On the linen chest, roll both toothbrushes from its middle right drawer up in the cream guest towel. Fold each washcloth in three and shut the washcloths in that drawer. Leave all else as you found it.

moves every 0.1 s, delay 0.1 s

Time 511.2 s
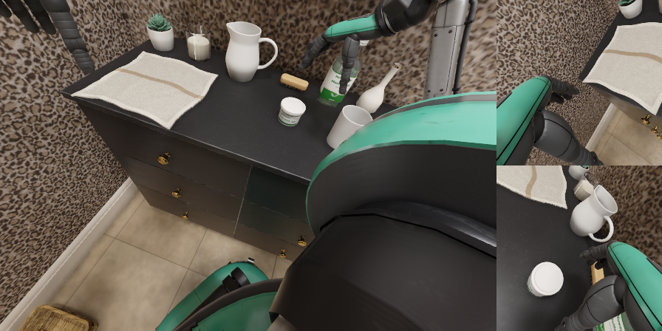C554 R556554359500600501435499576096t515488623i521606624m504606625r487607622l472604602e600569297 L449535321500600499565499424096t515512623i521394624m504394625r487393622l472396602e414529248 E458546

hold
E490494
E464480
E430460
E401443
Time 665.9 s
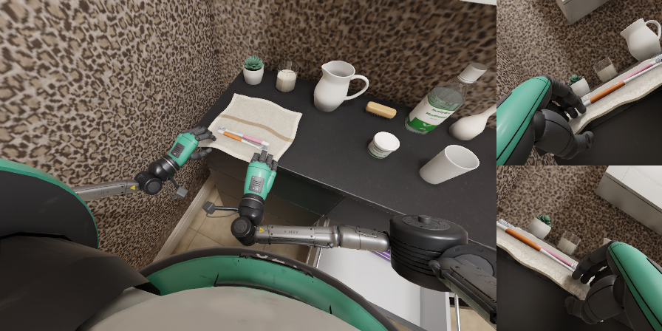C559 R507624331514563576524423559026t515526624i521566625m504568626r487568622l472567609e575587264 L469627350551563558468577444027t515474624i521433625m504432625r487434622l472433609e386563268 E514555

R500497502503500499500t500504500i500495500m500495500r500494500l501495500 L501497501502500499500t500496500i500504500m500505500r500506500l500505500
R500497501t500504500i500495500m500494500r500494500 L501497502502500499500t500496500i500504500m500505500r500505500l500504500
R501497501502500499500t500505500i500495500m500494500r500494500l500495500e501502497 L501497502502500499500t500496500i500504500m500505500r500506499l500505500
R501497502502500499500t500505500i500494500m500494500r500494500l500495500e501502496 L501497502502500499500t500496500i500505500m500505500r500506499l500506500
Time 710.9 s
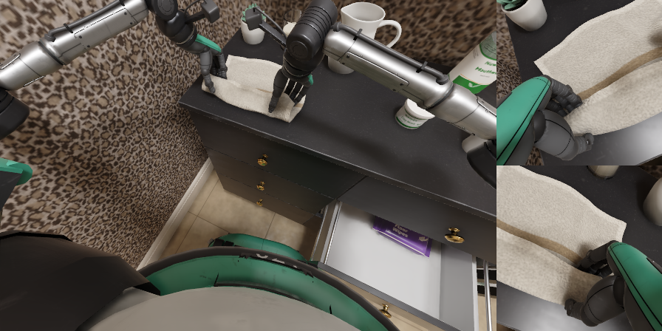C564 R515592345468594486542527586035t515523624i521571625m504574625r488574621l472574609e589553279 L477595364508594467458473414035t515477624i521429626m504425625r487426621l473427609e401546300 E514555

R502501503510500496500t500494500i500506500m499510501r500509500l501506500e504497499 L501501503509500495500t500507500i500493500m500490501r500491500l500493500
R502500504509500496500t500496500i500503500m500507501r500506500l501503500 L501501504510500495500t500503500i500497500m499495501r500496501l500497500
R502499504509499495500t501495500i500505500m500509501r500507500l500505500 L501500503510500496500t500506500i500495500m499493500r500494500l500495500
R500498501509499494500m500505500r500500501 L500498502510500496500t501503500m499496500r500500501
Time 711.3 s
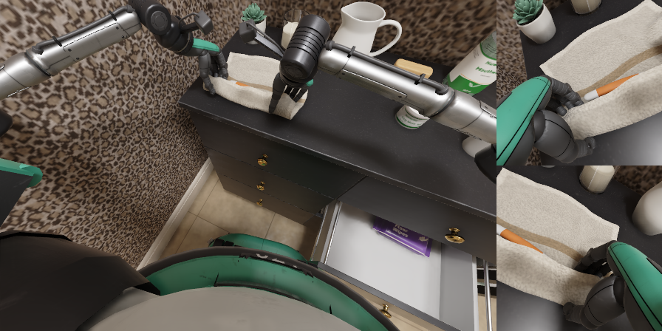C564 R516593346475597500544512589047t514517624i521577625m504582626r488582621l473580610e591553278 L478596365515597480456488411048t514483624i521423626m504417626r487417621l472421609e397546295 E514555

R500497500509499494500t500497500i500503500m500502500r500498500 L500497500510500496500t501504500i500497500r500501500l500497500
R499496499509499494500t500498500i500502500m500496499r500497500l500501500 L500497499511501496500i500498500m501503500l500498500
R499497499509500494500m500495499 L500497499510501497500m501505500
R498497499508500495500m500495499 L500497499508500497500t500501500r500501500
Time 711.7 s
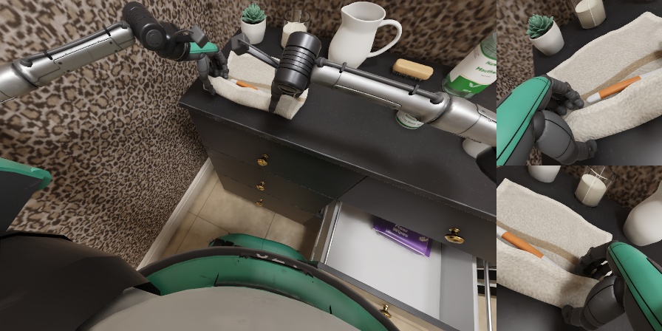C564 R517592347483598512543496590054t515514624i521580625m504586626r488582621l472583610e591552278 L478595366520598494456504410055t515487624i521420626m503414626r487418622l472417610e393546291 E514555

R499498499506499496500m500498500 L500498499506500498500
R500498499504499497500 L500498499505500499500
L500498499503500499500
R500499500
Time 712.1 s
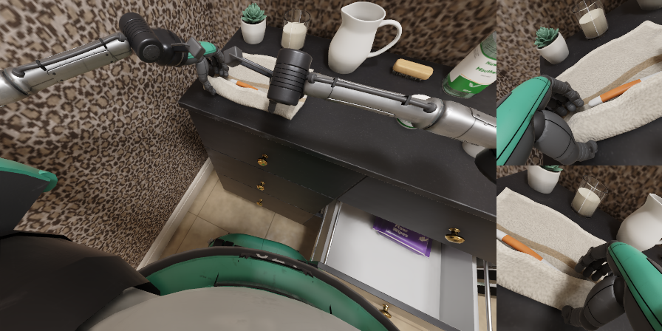C564 R517591347489597521542485590053t515513624i521581625m504581625r488582621l472583610e591552279 L478594366523597504456514411054t515487624i521420626m504418626r487418622l472417609e390545288 E514555

hold
hold
R499496499501500499500t500499500i500501500l500501500 L501497498501501500500i500499500r500499500l500499500
R497492496502499499500t500498500i500502500m500501500r500501500l500502500 L502492495503502500500t500502500i500498500m500499500l500498500
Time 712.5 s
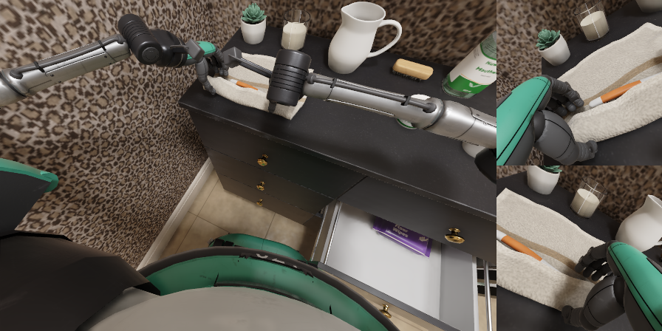C564 R517590347489597522542485590053t515513624i521581625m504581625r488582621l472583610e590552279 L478593366524597505456515412054t515487624i521420626m504418626r487418622l472417609e390545288 E514555

R495488493504497498500 L501487490505503499500
R494486490505496496500t500497500i500502500m500502500r500502500l500502500e502492503 L500486487506504498500t500503500i500498500m500498500r500498500l501498500
R493490487506496495500t500496500i500503500m500504500r500504500l501503500e500493503 L498490485507504498500t500503500i500497500m500497500r500496500l501497500e488487486
R492495485507496494500t500498500i500502500m500502500r500502500l501502500e499496502 L495496485508504498500r500497500l500498500
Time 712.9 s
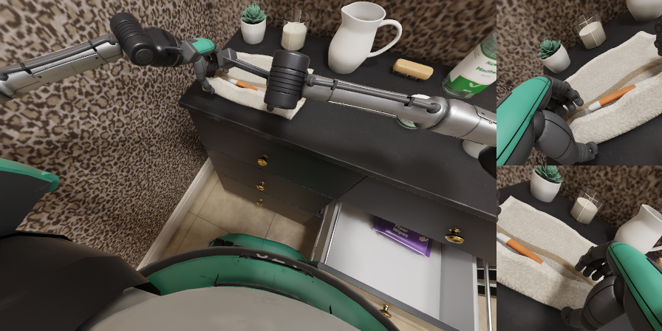C564 R515586345492596526538479590056t515511624i521583625m504582625r488583621l472585610e591550279 L479589362526596510453522415057t515489624i521418626m504417626r487417622l472414609e387542285 E514555

R491499483507495493500t500494500i500506500m500506500r500506500l501504499 L493498483509504498500t500505500i500494500m500494500r500494500l500496499
R491500482506495493500t500498500i500502500m500502500r500502500l500501500 L492501481509504499500t500502500i500498500m500498500r500498500l500499500
R492500485505497495500t500494500i500505500m500505500r500505500l500504499 L493501483508504499500t500505500i500495500m500495500r500495500l500496499
R495500489504498497500l500503499 L495501488505503499500
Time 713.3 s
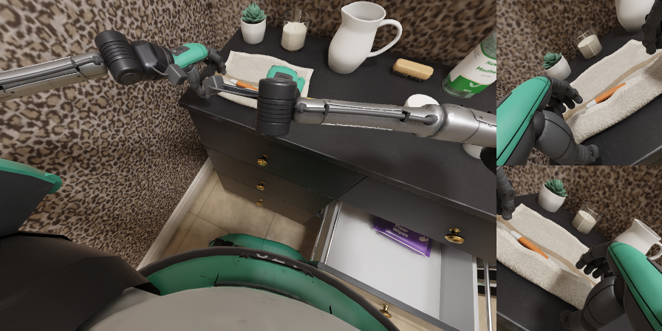C564 R512585338498594535530467590066t515506624i521588625m504588625r488588621l473590609e590549280 L476588356529594521449533421066t515493624i521413626m504412626r487412622l472410609e382537277 E514555

R497501494502499498500t500497500 L498501493
L499500498
L500500500500500500500
hold
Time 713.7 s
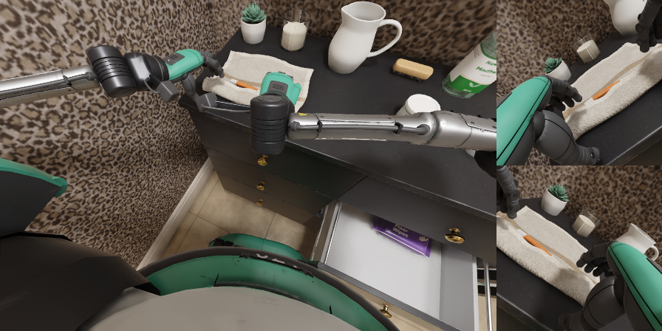C564 R510585335501592539527462589072t515503624i521590625m504590625r488591621l473593608e588550281 L475588353530592524447537424072t515496624i521410626m504409626r487409622l472408608e380534274 E514555

hold
hold
Lt517491501i501491498m500496500
Lt543469495i502478494m500484499r500490499l499497499
Lt555444479i504458481m500461494r498475495l496490496
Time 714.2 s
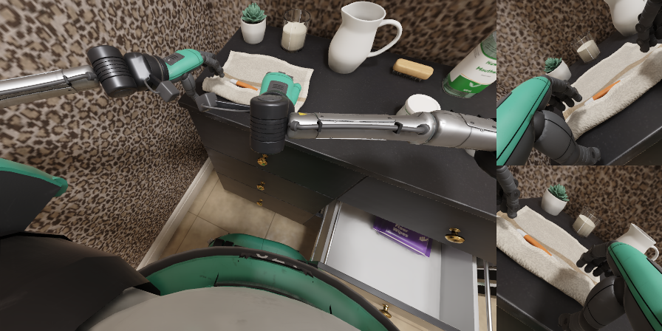C564 R510585335501592539527463589072t515503624i521590625m504590625r488591621l473593608e588550281 L475588353530592524447537424072t519495625i521408625m504409626r487409622l472408608e380534274 E514555

Lt537427461i505457474m500452485r496456483l491479487
Lt497426454i503473480m500462482r496463482l490474480
Lt485453468i502490490l492480483
Lt483479487i501497496m500490491r499490491
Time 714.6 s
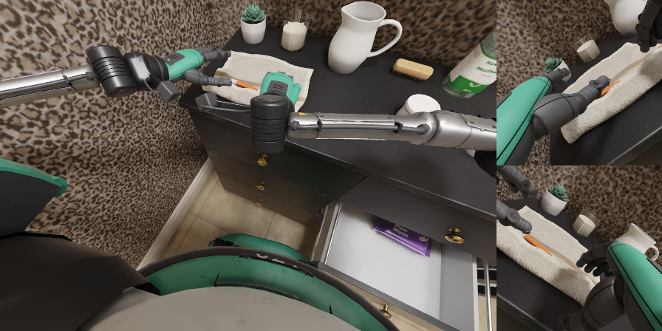C564 R510585335501592539527463589072t515503624i521590625m504590625r488591621l473593608e588550281 L475588353530592524447537424044t575418588i526360601m504359613r484367608l465390598e380534274 E514555

Lt491495499m500493494r499493493l498496495
Ri500501500 Lt495498500m501495495l499499499
Rt516509502i500509498m500504501r500501500 Li500499499
Rt545533494i502525493m500517501r499510499l499503499
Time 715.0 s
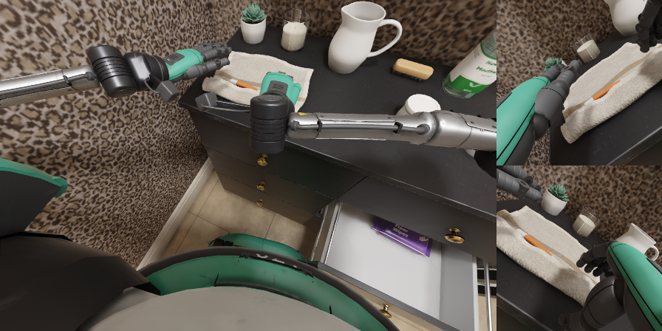C564 R510585335501592539527463589072t515503624i521591625m504590625r488591621l473593608e588550281 L475588353530592524447537424030t556397575i527357597m504347603r482355598l461381590e380534274 E514555

Rt556559478i504541481m500540494r498529494l495512494
Rt537575459i505540476m501548485r496538488l491519489 Ll500500499
Rt498571456i503524482m501537482r496539479l490523483
Rt483544471i502511490r497525482l492521481
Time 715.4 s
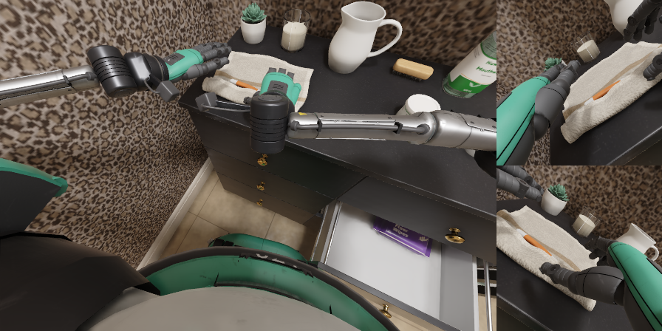C564 R510585335501592539527463589057t575558605i525631609m504630621r485619616l468602604e588550281 L475588353530592524447537424030t555396574i527356597m505347602r482355597l461380589e380534274 E514555

Rt483520488i501505495m500509491r499512490l496512488 Ll500497497
Rt491506497m500507492r499505496l498506493 Ll499495494
Rr500502498l498504495 Ll499496495
Rm500503497l499503497
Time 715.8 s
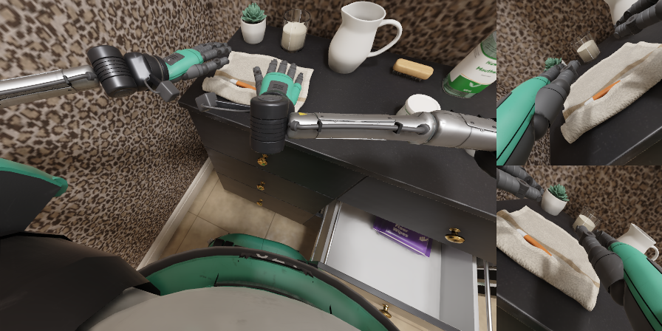C564 R510585335501592539527463589029t558603575i527643598m504650605r483644599l461620589e588550281 L475588353530592524447537424030t555396574i527356597m505347602r482355597l461379588e380534274 E514555

Rt499501499
Rr500499500l499503497
Rr499503496
hold
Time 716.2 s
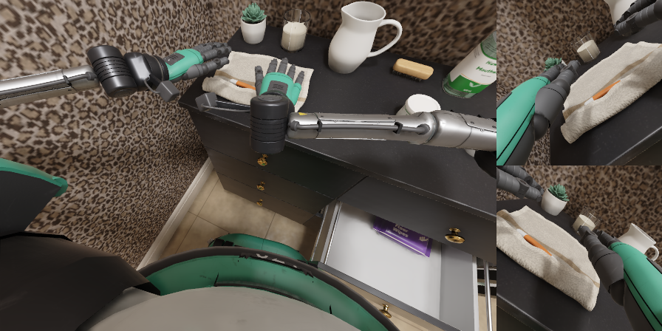C564 R510585335501592539527463589029t556604574i527643597m504653602r483641602l460623585e588550281 L475588353530592524447537424030t555396574i527356597m505347602r482355597l461380589e380534274 E514555

R500502501 L500502500500500501500
R499504501r500503496 L501504500
R498508501499500499500r500503496 L501508500501500501500
R498511502499500498500r500499500 L501511501501500501500
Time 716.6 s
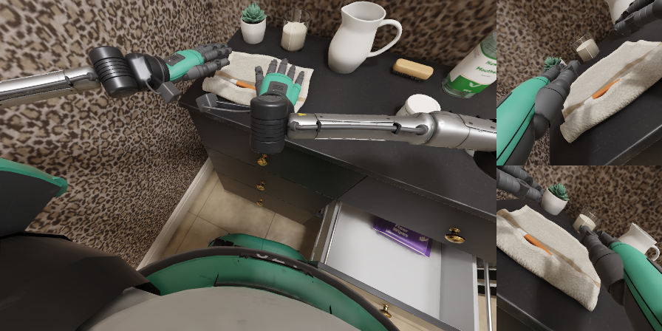C564 R510586336501592539527463589029t555604574i527643597m504653602r482642601l460623585e588550281 L475589353529592524447537424030t555396574i527356597m505347602r482355597l461380589e380535274 E514555

R498514503499500498500r500503496 L502514501501500502500
R498516503499500498500e495503502 L502515501
R498517502e494503502 L502517501500499502500
R498517502499500498500 L502517501501499502500
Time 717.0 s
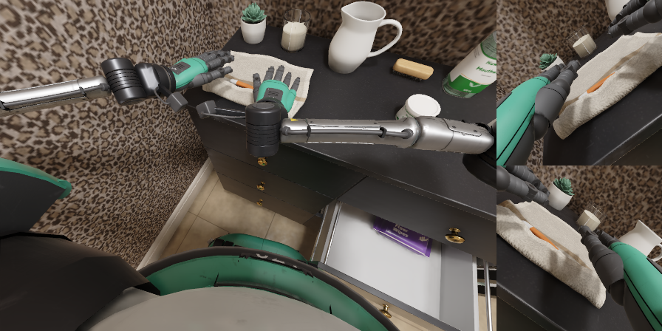C564 R509591337503593537526463589029t555604574i527643597m504653602r483641602l460623585e586552281 L476594353528593525446537424030t555396574i527356597m505347602r482355597l461380589e381537276 E514555

R499516502 L502516500501500502500
R499516501499500498500 L500516500501500502500
R499517500 L500516500
R499517499 L501517500
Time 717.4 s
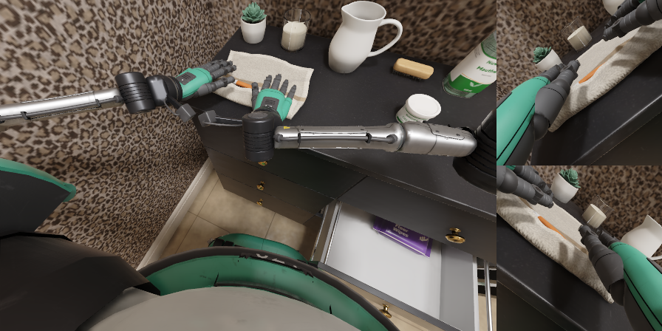C564 R509598338506593536526464590029t555604574i527643597m504653602r483642602l460623585e584554281 L476601353525593527445536424030t555396574i527356597m505347602r482355597l461380589e383541277 E514555

R501515500 L500515500
R501513500e498503500 L500513499
R501511499e498501500 L500510500
R500508499r499503496 L500508500
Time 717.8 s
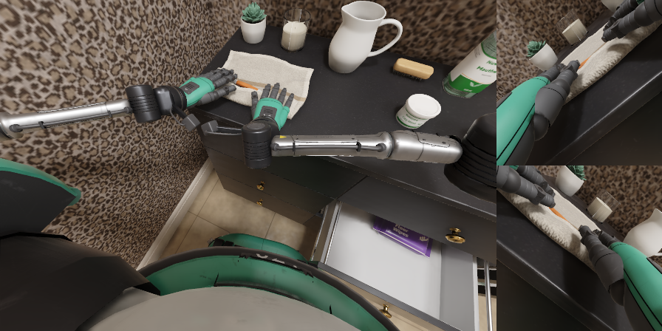C564 R509605338506593536526464590029t555604574i527643597m504653602r483642601l460623585e583556281 L476608353524593527445536424030t555396574i527356597m505347602r482355597l461380589e384544278 E514555

R500505500499500500500r500500499
R500504500r499500499
Rr499500498
Rr499500498
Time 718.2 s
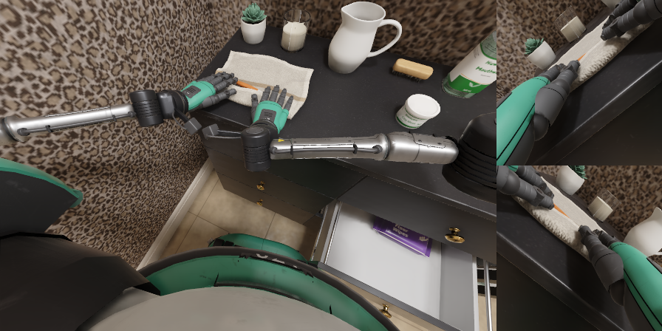C564 R509606338507593536525463589029t555604574i527643597m504653602r482645598l460623585e583557281 L476610353524593527445536424030t555396574i527356597m505347602r482355597l461380589e384545278 E514555

Rr500500497
Rl500501498 L500501500
R500501500r500500497 L500502500
R500499500r500500498
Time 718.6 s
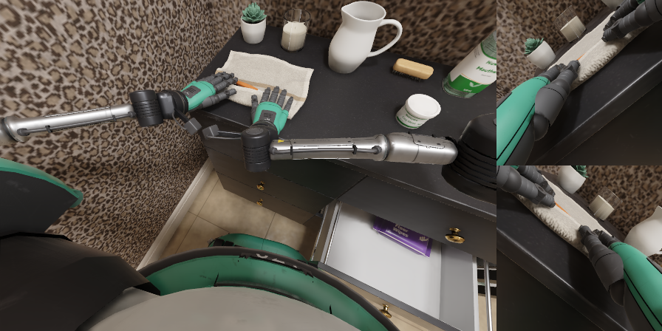C564 R509607338507593536525464590029t555604574i527643597m504653602r482645595l460623585e582557281 L476610353524593527445536424030t555396574i527356597m505347602r482355597l461380589e384545278 E514555

R500499500r500501500l500501498 L501501501
R501499502r500502500l500501498 L501502502
R501500503r500501501l500502497 L502502503m499500500r500501501
R502500505r500498504 L502502504
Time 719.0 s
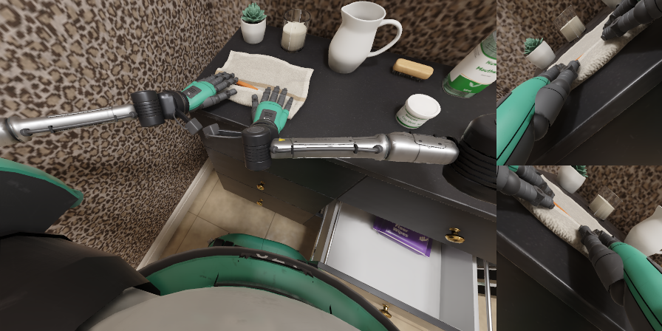C564 R509607338507593535526464590029t555604574i527643597m504653602r482648594l460622587e583557281 L476611354525593527445536425030t555396574i527356596m505347602r482355597l461380589e384546279 E514555

R502500506l500502496 L503502505
R503500508l500502495 L504501506
R504501509r500498502l500503494 L505501507r501500500
R504502509l500503493 L505502508
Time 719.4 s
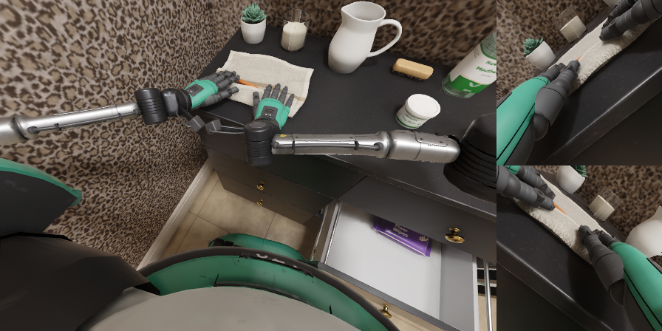C564 R510607341507593535526464590029t555604574i527643597m504653602r482646597l460623584e583557281 L478611356525593527445537425030t555396574i527355596m504346601r482355598l461380589e385547280 E514555

R503501508l500500501 L505502508i500502501
R503501507l500497505 L504501506
R502501506 L503500505i500502502m501501501
Rl500499502 L502500504i500501501
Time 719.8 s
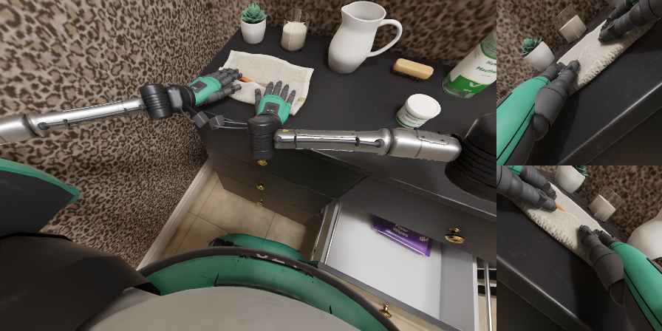C564 R511608344507593535525464590029t555604574i527643597m504653602r482644598l460623584e583556281 L480611359525593527445536425030t555396574i527356595m504346602r483355597l461380589e387549282 E514555

R501500501 Li500500501r499500500
Li499501502
hold
Li499503503
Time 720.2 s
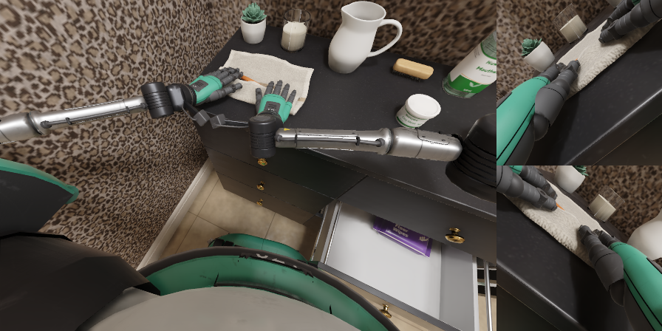C564 R511608345507593535525464590029t556604574i527643597m504653602r482644598l460623585e584556281 L480611360525593527445536425030t555396574i527356596m504347602r482355597l461380589e388549283 E514555

Rr500500499 Lm500500501
hold
Rl500499501 Li500502503m500500501
Li500503503m500501500
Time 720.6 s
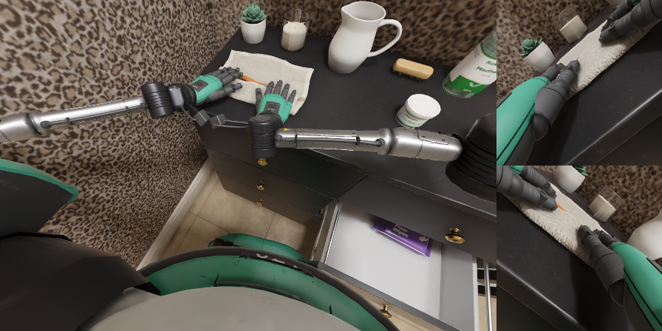C564 R511608345507593535525464590029t556604574i527643597m504653602r482644597l460623585e584556281 L480611360525593527445536425030t555396574i526357596m504346602r482355597l461380589e388549283 E514555

Rr500500501 Li500502503
Lm500500499
hold
Rl500500499 Li500501501
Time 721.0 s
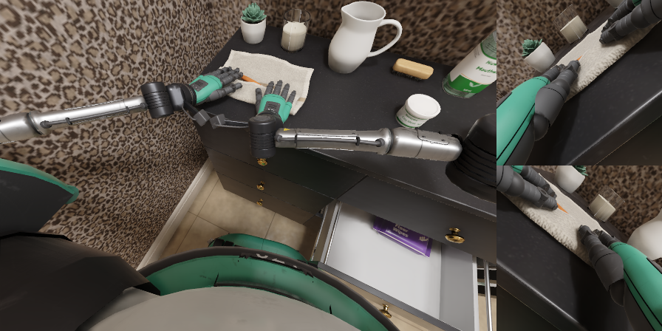C564 R511608345507593535525464590029t556604574i527643597m504653602r482645597l460622586e584556281 L480611360525593527445537425029t555396574i526357598m504347603r482355597l461380588e388549283 E514555

Li500502502m500499498
L500499499m500499497
L499497499i500501501m500499497
L499495500m500499496
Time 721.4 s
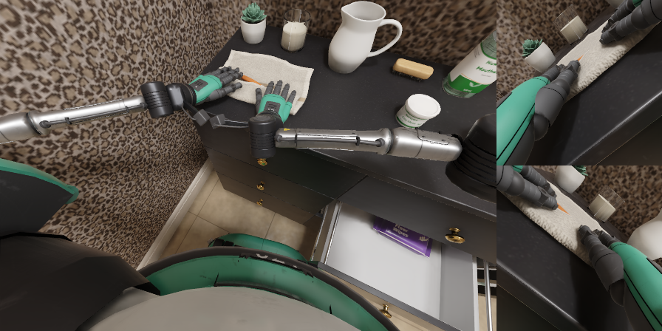C564 R511608345507593535525464590029t556604574i527643597m504653602r482645598l460622585e584556281 L480610360525593527445537425029t555396574i526358598m504347603r482355597l461379588e388549283 E514555

Rr501500500l500500501 L500494500
L500494501i500499499m500498496
L501496502501500500500m500500501
L502499505501501499500m500502504
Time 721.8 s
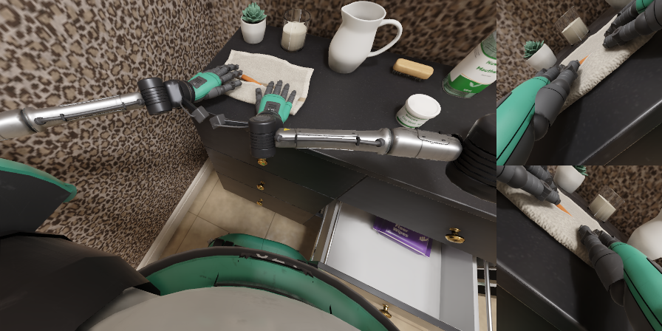C564 R511608345507593535525464590029t556604574i527643597m504653602r483645597l460623585e584556281 L480608360524593527445536425030t555396574i527357598m504345599r482355597l460379588e387548283 E514555

L504500508501501498500i500499499m500501502
L505500510
L505501510501501499500
Rr499500500 L504501509502501498500
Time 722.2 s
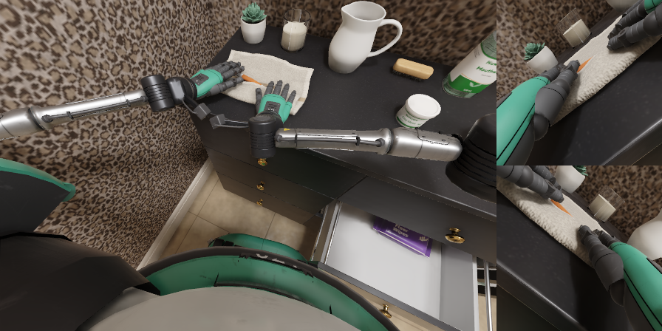C564 R511608345507593535525464590029t556604574i527643597m504653602r483645597l460623586e584556281 L481609363526592528445538425030t555396574i527356597m504347602r482355597l460379588e389549284 E514555

L503502507
L502503504
Rl500500499 L501504502
L500506500
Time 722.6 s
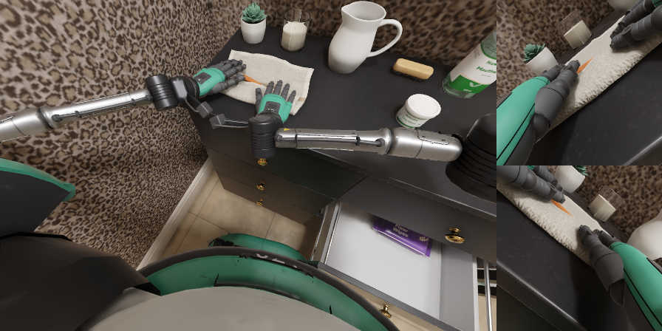C564 R511608345507593535525464590029t556604574i527643597m504653602r482645597l460622586e584556281 L483610366528591529445540427030t555396574i527356597m504346602r482355597l460379588e390551285 E514555

L500507500
L500506500
Rr501500500 L500504500
Rl500500501
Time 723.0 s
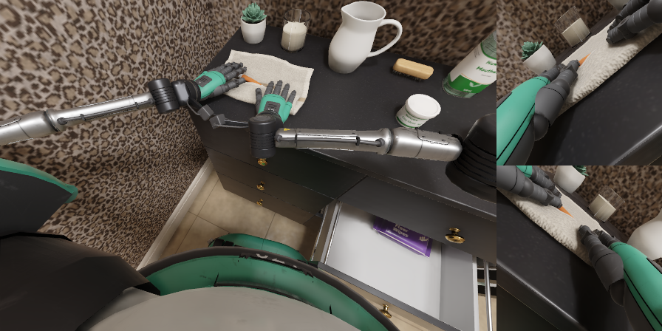C564 R511608345507593535525464590029t556604574i527643597m504653602r482645597l460622585e584556281 L483612366528591529445540427030t555396574i527356597m504346602r482355597l460379588e391553285 E514555

L500502500500500500500
hold
hold
L500501501
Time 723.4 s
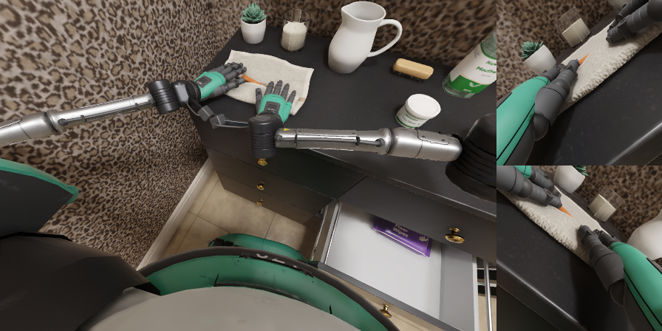C564 R511608345507593535525464590029t556604574i527643597m504653602r483645597l460623585e584556281 L483612366529591529446541427030t555396574i527356597m504346602r482355597l460379588e391553285 E514555

R501501500 L501501502t500501501
R502501501 L502502503
R502502501 L503502504t500501502
R502502502r499500500 L504502505
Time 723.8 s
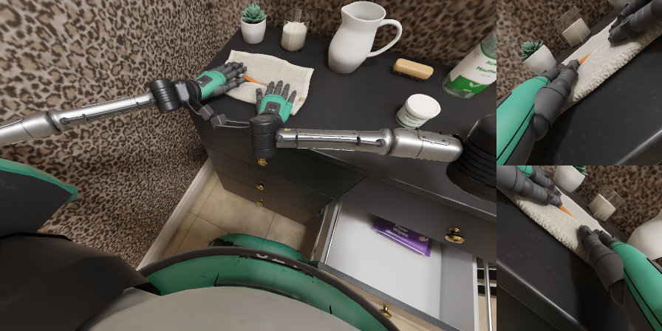C564 R512608345507593535525464590029t556604574i527643597m504653602r483645597l460623586e584556281 L483612367529591529446541427030t556396574i527356597m504346602r482355597l460379588e391553286 E514555

R503502504 L504502506
R503502506501500500500 L504502507
R503502507 L504502507
R503502508t500500501i500500499e500497502 L504502507
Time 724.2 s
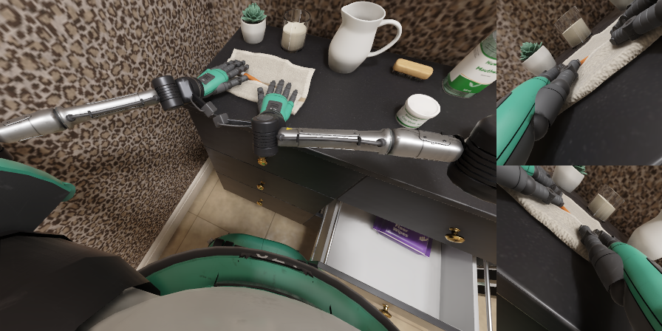C564 R513609347507593536525463589029t556604574i527643597m504653602r482645597l460623586e584557280 L485612370529591529446541427030t557396574i527356597m504346602r482355597l460379588e393554288 E514555

R504502510 L504503507t499500502
R504502511500500500500r500499501 L503503506
R504501510 L503503505e504498506
R503501509l500500499 L502503504
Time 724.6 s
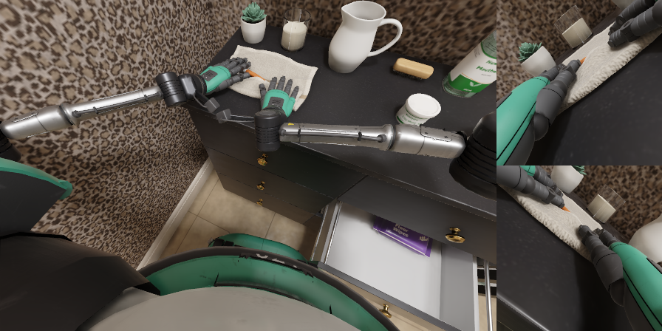C564 R514609350507593537525463589029t556604574i527643596m504653602r482645597l460623585e584555281 L486612372529591529446541427030t557396574i527356597m504346602r482355597l460379588e395555290 E514555

R502502507t500499501 L501503503
Rt499499501 L501503502t498500502
Lt500501502
Rr501499502l501500501 L500503500t500501502
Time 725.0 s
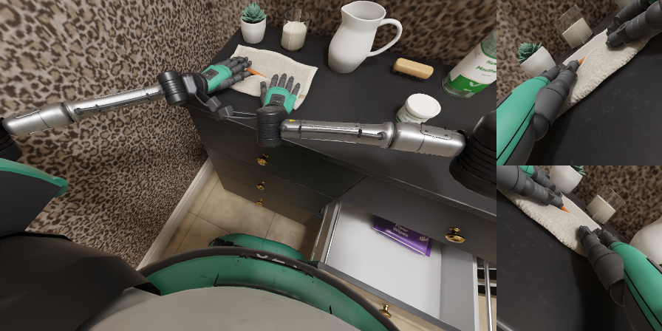C564 R515609352507593537525462589030t555603575i527643596m504653602r482646596l459623584e584555281 L487612373529591530446541427030t555396574i527356597m504346602r482355597l460379588e396554291 E514555

Lt500501502
Rt499501500r501498503 Lt501502502
Rr501496504 Lt499501502
R500502501499500500500t499501500l501499502 Lt501502502
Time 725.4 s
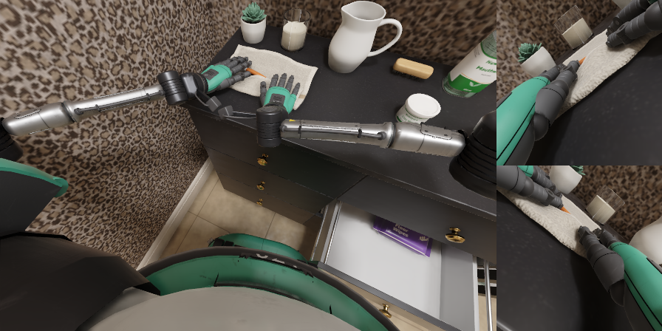C564 R515608353507592537525462589030t555603575i527643596m504653602r482647595l460623584e584555281 L487612373529591530446541427030t555396575i527356597m504346602r482355597l460379588e396554291 E514555

R499499501r500496504 L500500500t501501501
R499495500 L500496500
R499489500l501500500 L500489500l500501500
R500483500r500499501 L500482500t501501501
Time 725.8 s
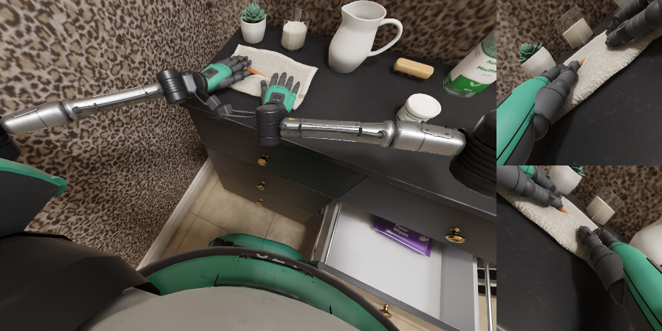C564 R515607352508593537525462589029t555604575i527643596m504653602r483643599l460623586e584555281 L487611373529591529446541427030t555397575i527356597m504346602r482355597l460379588e395553291 E514555

R500477500499501502500t501500500r500501499l500501498e504489502 L499476500498499501500t501500500
R501475499497502504500r500502498e506488501 L498473499495498501500t500499499l499496495
R502473497496502505500l499501499e507488500 L496471497493498501500
R502474495496502505500t499501500e508490499 L495472495492498501500
